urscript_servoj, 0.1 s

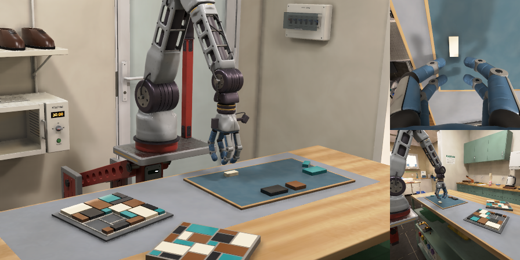R joints -3 14 134 -1 31 6, 657 16 74, 0 -1 -100, 100 -4 0, 31, tips 18 -24 147, 18 24 147, -18 23 147, -18 -23 147. Torso joints 405. Camera 1945 -1087 570, -77 59 -23, 60 80 2
servoj([-0.0517, 0.2512, 2.3431, -0.0243, 0.5473, 0.1127])
rq_move(192)
set_thumb([0.018, -0.024, 0.147])
set_index([0.018, 0.024, 0.147])
set_middle([-0.018, 0.023, 0.147])
set_ring([-0.018, -0.023, 0.147])
set_torso([0.405])

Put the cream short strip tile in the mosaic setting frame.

servoj([-0.1236, 0.2965, 2.3432, -0.0076, 0.5033, 0.1792])
set_index([0.018, 0.023, 0.146])
set_middle([-0.018, 0.024, 0.147])
set_ring([-0.018, -0.023, 0.146])
